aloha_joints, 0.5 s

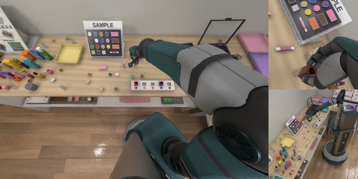R joints -71 15 110 18 -10, 227 524 102, 10 -1 -99, 19 98 0, 20, tips 16 29 124, 22 64 126, 4 65 125. Torso joints 480. Base. Head 52 69. Camera -25 217 605, 23 28 -93, 78 -62 0
[-1.245, 0.259, 1.919, 0.306, -0.168, 0.21, 0.016, 0.029, 0.124, 0.022, 0.064, 0.126, 0.004, 0.065, 0.125, 0.480, 0.000, 0.000, 0.000, 0.900, 1.200]

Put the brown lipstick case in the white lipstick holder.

[-1.069, 0.096, 2.124, 0.270, -0.174, 0.05, 0.018, 0.046, 0.119, 0.020, 0.051, 0.122, 0.004, 0.062, 0.124, 0.480, 0.000, 0.000, 0.000, 0.900, 1.200]
